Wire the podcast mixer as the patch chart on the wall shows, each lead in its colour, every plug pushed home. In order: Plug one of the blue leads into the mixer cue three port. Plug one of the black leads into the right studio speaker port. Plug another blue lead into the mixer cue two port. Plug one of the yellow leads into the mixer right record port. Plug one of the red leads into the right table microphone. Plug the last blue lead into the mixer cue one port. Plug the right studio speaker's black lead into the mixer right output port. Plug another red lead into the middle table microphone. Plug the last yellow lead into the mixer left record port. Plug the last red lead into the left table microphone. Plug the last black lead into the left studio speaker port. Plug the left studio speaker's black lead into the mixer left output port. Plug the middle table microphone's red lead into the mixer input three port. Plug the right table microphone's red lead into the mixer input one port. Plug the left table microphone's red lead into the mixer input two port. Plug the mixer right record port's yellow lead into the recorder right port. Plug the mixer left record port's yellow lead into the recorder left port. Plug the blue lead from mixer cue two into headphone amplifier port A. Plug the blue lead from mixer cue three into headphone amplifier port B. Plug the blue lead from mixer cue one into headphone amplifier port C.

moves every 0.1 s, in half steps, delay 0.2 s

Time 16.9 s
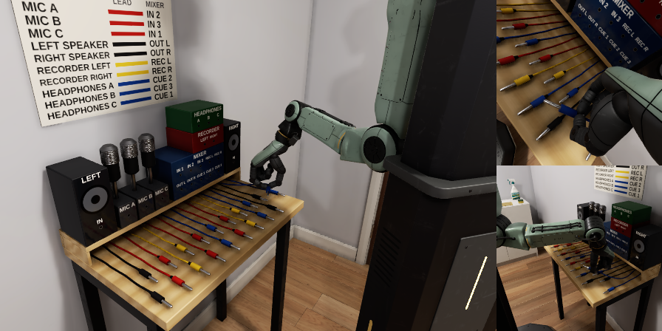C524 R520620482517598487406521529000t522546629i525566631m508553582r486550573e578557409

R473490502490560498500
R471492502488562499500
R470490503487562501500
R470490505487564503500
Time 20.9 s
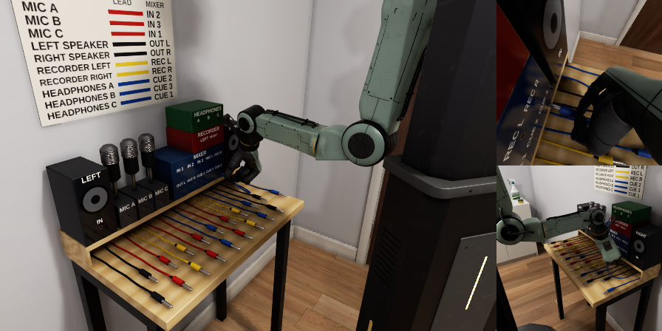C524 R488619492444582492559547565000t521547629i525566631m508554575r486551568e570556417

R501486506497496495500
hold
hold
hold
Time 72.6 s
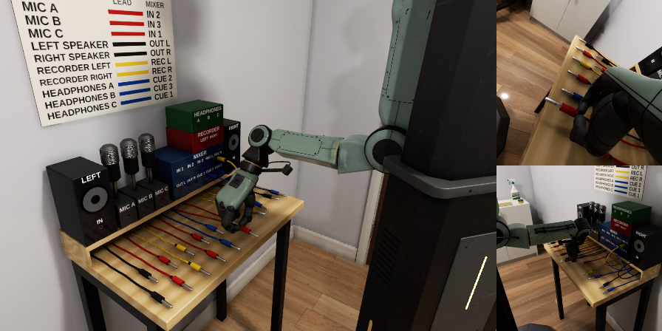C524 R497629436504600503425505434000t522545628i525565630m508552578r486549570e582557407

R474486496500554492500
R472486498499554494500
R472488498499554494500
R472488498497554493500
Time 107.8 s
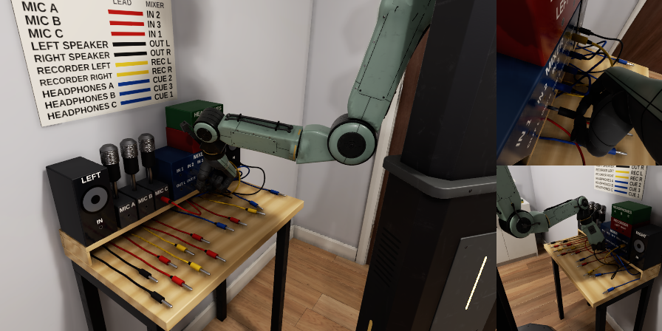C524 R470617467458591499563530571000t521546629i525564631m508554577r486552569e560555417

R482498508527502490500
R477496511522500493500
R476496513515500499500
R469496518511500505500
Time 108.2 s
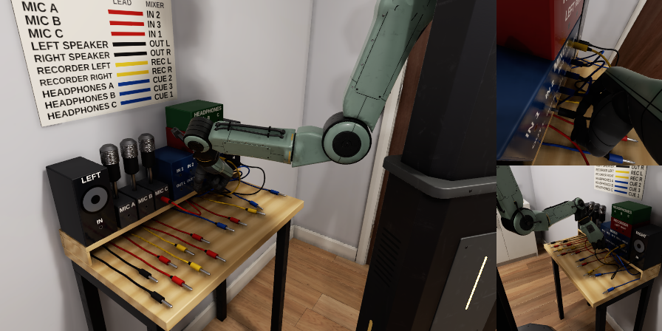C524 R469617469464592514566514574000t520546629i525565631m508554576r486552568e556554416

R464496523
R464496524505500503500
R467496519
R469496518502498502500
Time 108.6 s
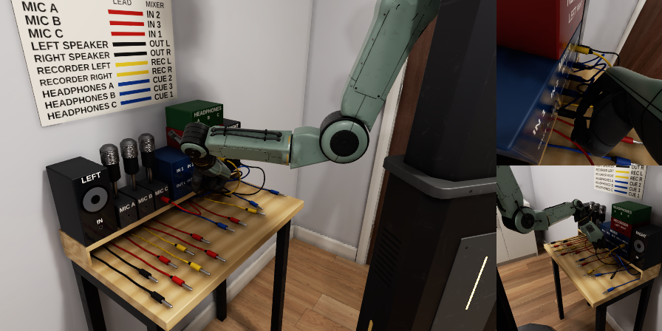C524 R467617470464591520566510574000t520546629i525565630m508554576r486552568e553554416

hold
hold
R476496513
R481496512t503507496i501493497m500499503r500499502
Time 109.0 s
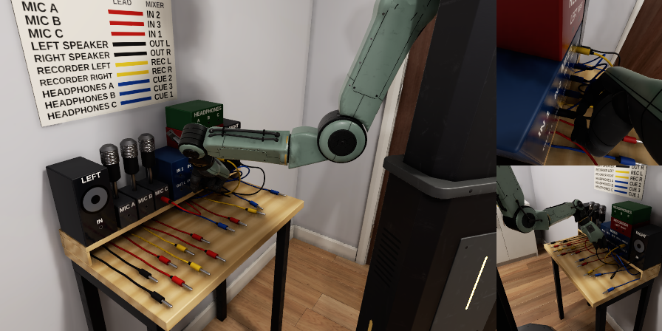C524 R466617471463590522567510573000t520546629i525565630m508554576r486552568e552554416

R486496507t502500498i500501499m500499507r500498507
R491496504t502495500i499508500m500498507r500498508
R498496500t502494500i499509500m500499510r500499507
R505496495t501493501i499508501r500499506
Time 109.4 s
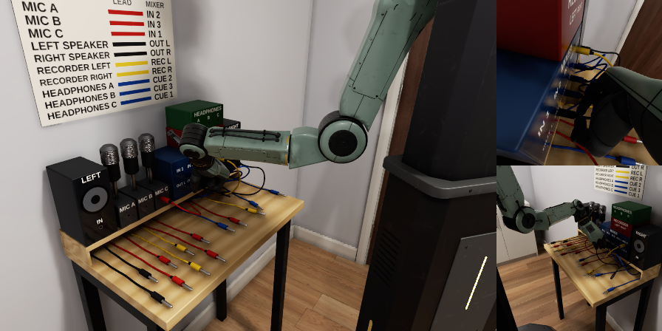C524 R466616471462590522567510574000t521545628i525566630m508553580r486550572e553554416

R510494494i499506501m499500506
R512492494t500499500
R516482493
R523476489500498498500
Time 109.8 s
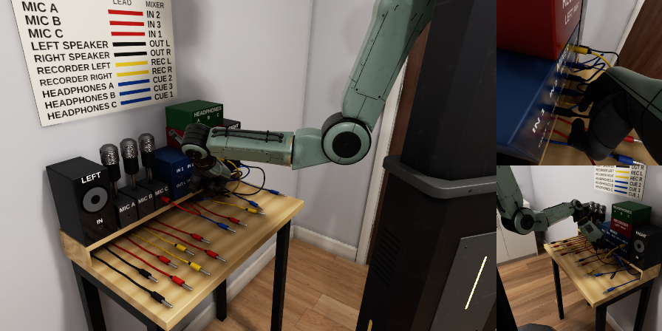C524 R467616469462590521566511574006t522538629i524575630m508552589r486548579e555554415

R529472480498492502500i500500501
R535472473491484502500i500498500
R539476466483474504500
R540482462476462505500i500498499
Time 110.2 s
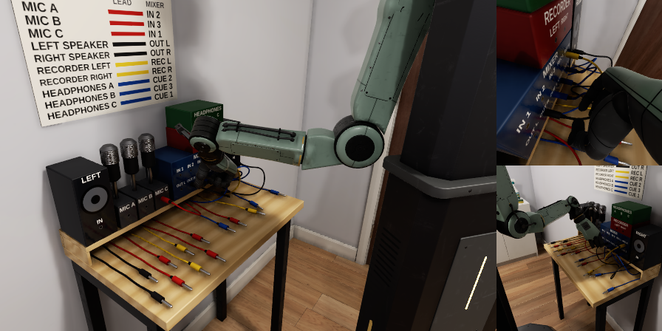C524 R472610466460590518563512577006t522539629i523576631m507552590r486548580e562556414

R536490459475450502500
R530494460476440499500
R519500461481436494500i500499500
R511504461488434489500
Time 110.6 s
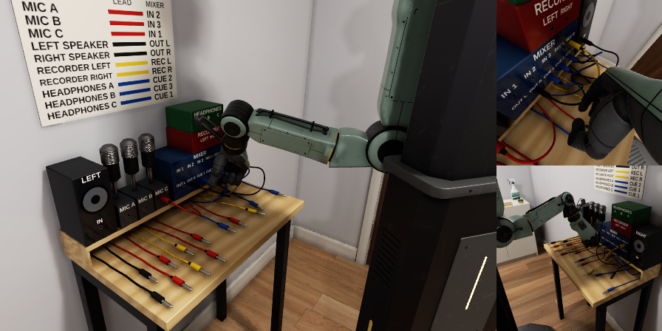C524 R481607456458590489535528589005t522539629i524574631m507552590r486548580e578557411

R506506464495432487500
R504506466499430487500
R502506466503430488500
R502506466505432489500
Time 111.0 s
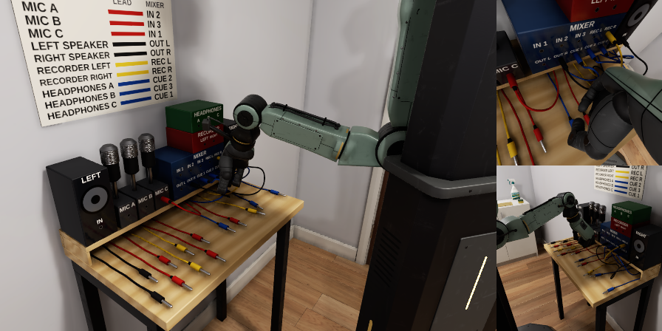C524 R484608446479591465490534594005t522539629i524574631m507552590r486548580e583557409

R500508465505432489500
R500508463507432489500
R498508465508432492500
R495510466510430494500
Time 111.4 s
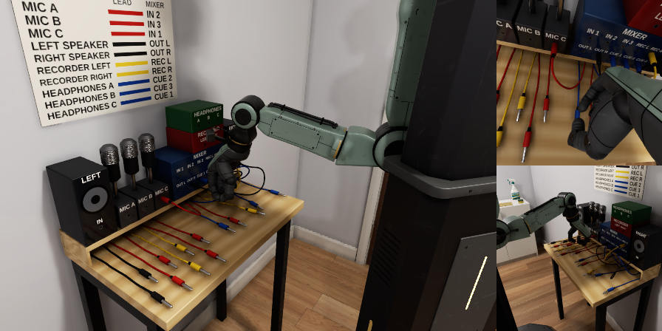C524 R485610438507593464446534577005t522539629i524574631m507552590r486548580e582557409

R493512468508430500500
R491516469509432504500
R488518473508432510500
R485518474505432513500
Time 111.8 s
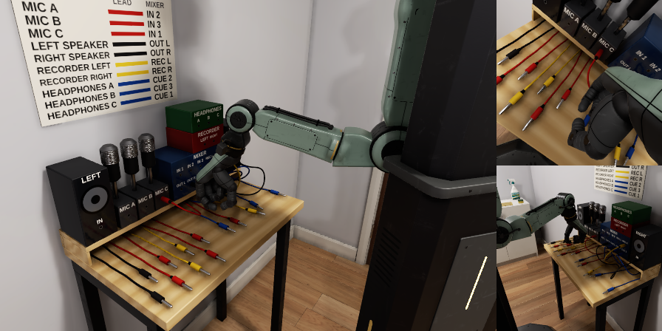C524 R485612431525595480414531541005t522539629i524574631m507552590r486548580e580557410

R483520476505434515500
R482522479502436517500
R484522480500436516500
R486522478498436516500
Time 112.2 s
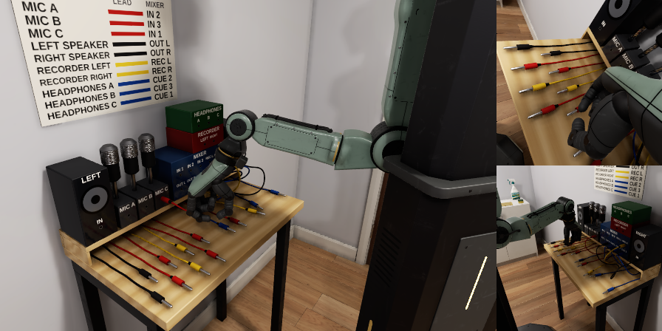C524 R481617426521598498402521494005t522539629i524574631m507552590r486548580e581557410

R486524480494438515500
R483526484493438513500
R482530488493442513500
R479530493491448510500
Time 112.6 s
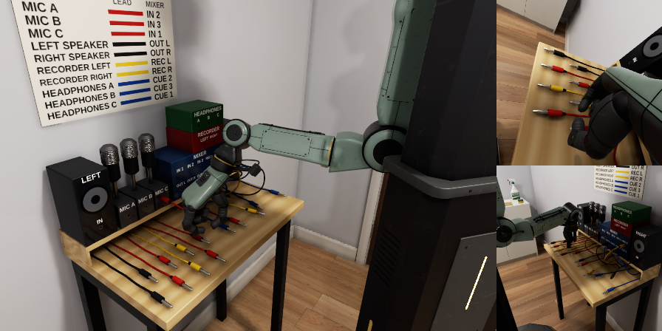C524 R477622422509600504415510448005t522539629i524574631m507552590r486548580e577557411

R484526498492458506500
R488518499495472505500
R494510499498486502500
hold
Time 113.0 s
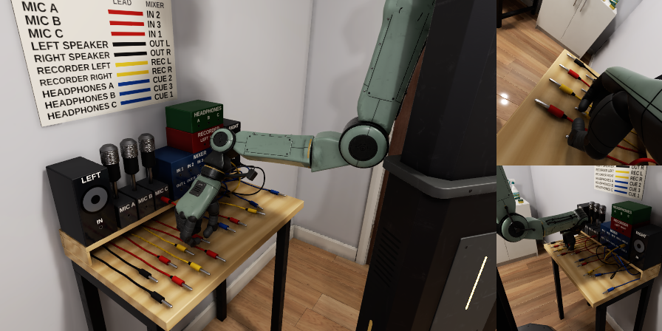C524 R473628420501600501439501420005t522539629i524574631m507552590r486548580e566556415

hold
R500500500500500500500
hold
hold
R504504499
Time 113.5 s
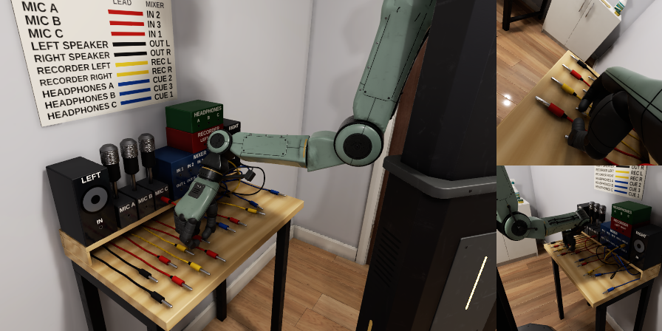C524 R472629420501600500443501418005t522539629i524574631m507552590r486548580e564556416

R512512494
R515520489500502500500
R515528489
R510528492
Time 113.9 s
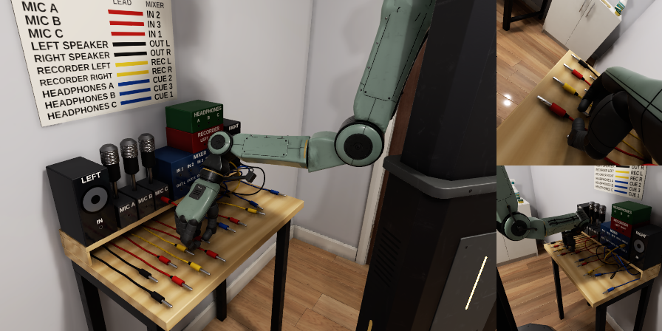C524 R473630420501600500443501418005t522539629i524574631m507552590r486548580e564556416

R503522497
R500512500
R500506500
hold
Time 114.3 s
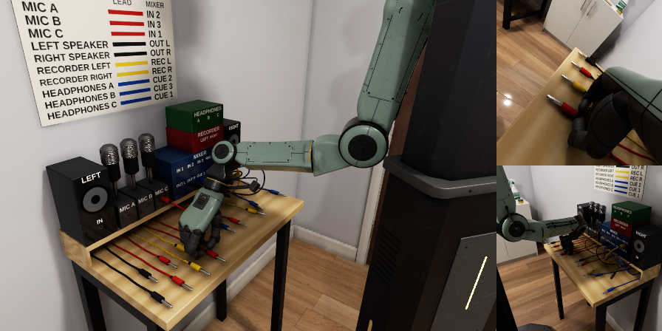C524 R475636418501600500442501419005t522539629i524574631m507552590r486548580e566556416

hold
Rt500501500i500498501
Rt500504500i500496501
Ri500496501
R502502500t500504500i501495500
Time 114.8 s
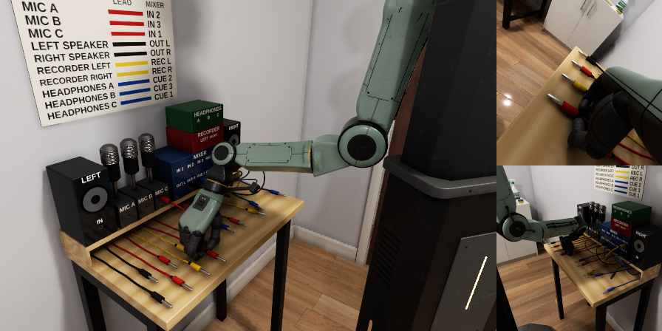C524 R475636418501600500442500419004t522539629i524573630m507552590r486548580e565556416

Rt500503500i501495500
Rt500503500i501495500
Rt500499500i499500500
Rt500503498i500497498m500500499r500500499
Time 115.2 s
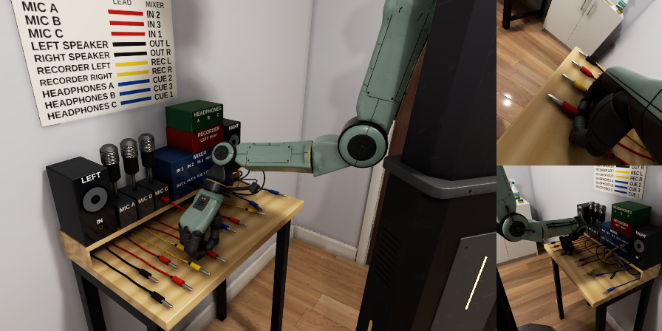C524 R475636418501600500442500419000t522544629i525568630m507552590r486548580e566556416

Rt501507496i501493497m501500496r500500496
Rt501510495i502491496
Rm500500496r500500496
Ri501492496m500500496r500500497
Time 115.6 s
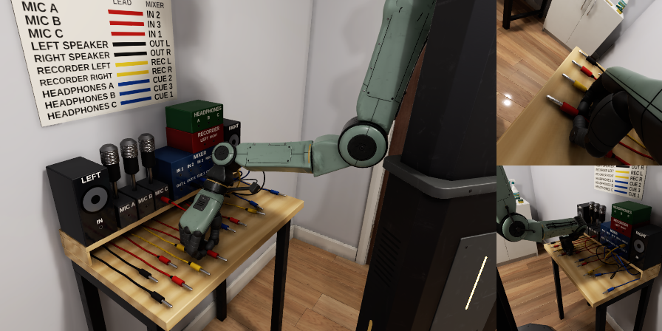C524 R475636418501600500442500419000t522545628i525566630m508552588r486549578e566556416

Rt501509496i501492496m500500496r500500497
Rm500500496r500501497
Rm500500496r500501497
R500500500500502500500
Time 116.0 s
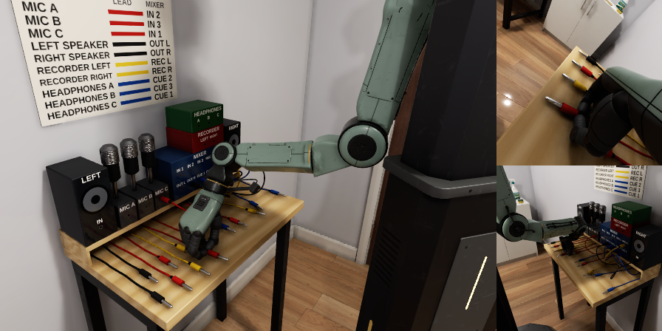C524 R475636418501600500442501419000t522545628i525565630m508552583r486549574e566556416

R503494497m500500496r500501497
R508486494500504500500
R518476484502512498500
R524468475505524497500m500502498r500501498
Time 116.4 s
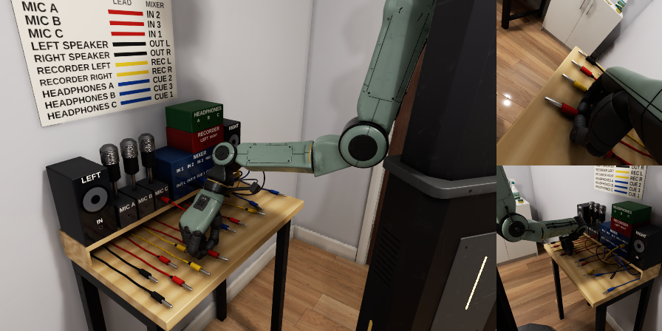C524 R476636418501600500441501419000t522545628i525565630m508552579r486550570e566556415

R523466472503538495500
R516468477504548493500
R503474486504552493500
R489482495502552492500
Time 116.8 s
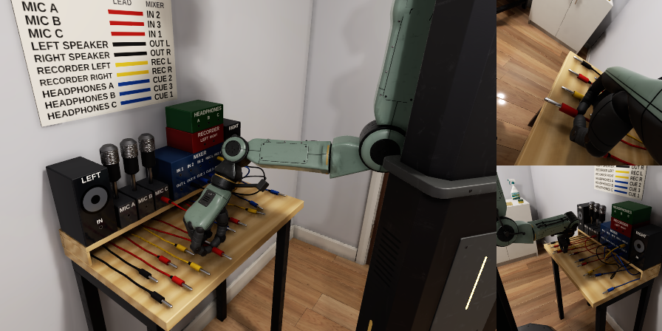C524 R480630413504600502428504431000t522545628i525565630m508554576r486551568e577557411

R481486502500554492500
R478486505500554492500
R476486505498554491500
R474488504498556491500
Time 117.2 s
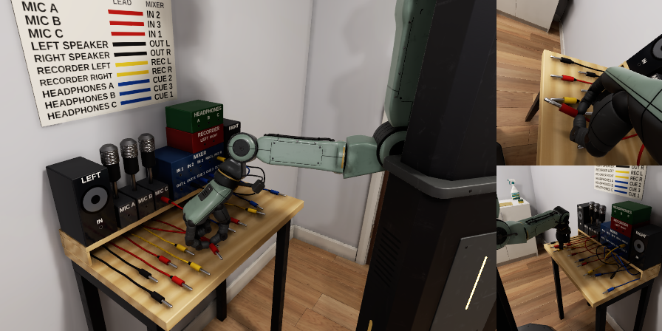C524 R479625412511599501407511466000t522545628i525565630m508554575r486551567e583557410

R474488506497558493500
R474486506495558493500
R474486506494560492500
R472486506494562492500
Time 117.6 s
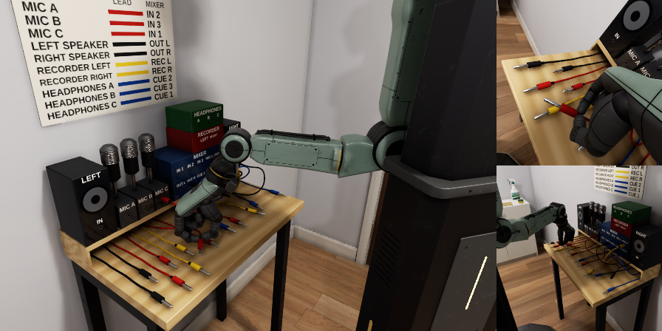C524 R474622413516598493402517508000t522545628i525565630m508554575r486551567e580557411

R472486508491564494500
R471486510489568495500
R472488514488570499500
R474490515485570501500
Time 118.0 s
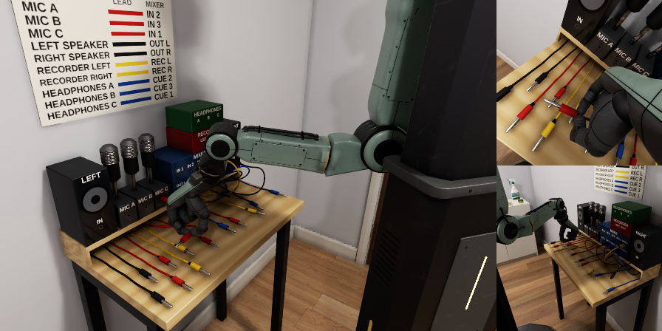C524 R467619414515597479417524551000t522545628i525565630m508554575r486551567e572557411

R475488513485570503500
R476488515487570505500
R474490515486570507500
R475492513488572509500
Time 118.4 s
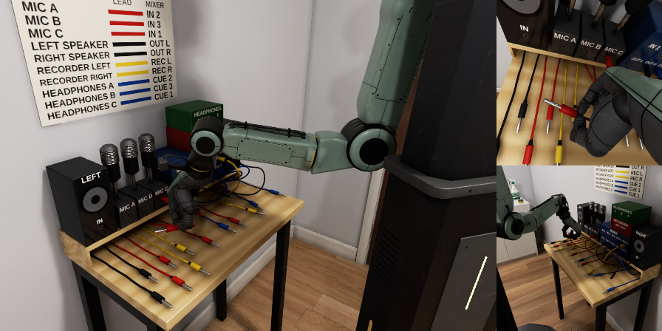C524 R461616416499593464454531583000t522545628i525565630m508554575r486551567e565556411

R475494513490572510500
R478500514489570512500
R482506514489568514500
R486514515491568514500
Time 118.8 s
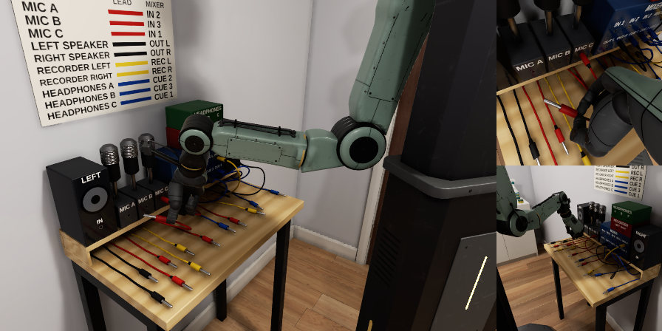C524 R454614419472589463502539592000t522545628i525565630m508554575r486551567e560555411

R486520515494564515500
R485526513499556514500
R483530511502544511500
R484530509504534509500
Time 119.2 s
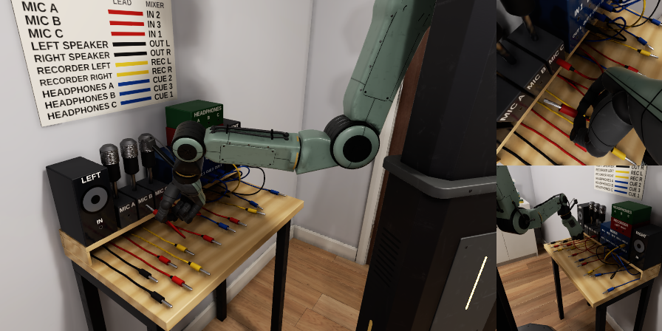C524 R449617423447582479541547578000t522545628i525565630m508554575r486551567e556555410

R487522505505524507500
R493514505503514503500
R495506503502508502500
hold
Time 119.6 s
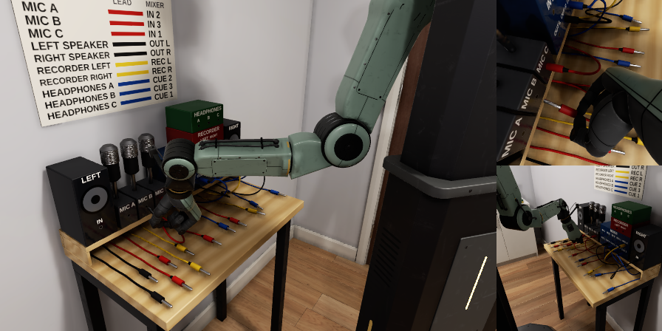C524 R445623426437578497558549565000t522545628i525565630m508554575r486551567e551553409

hold
hold
hold
R497502503
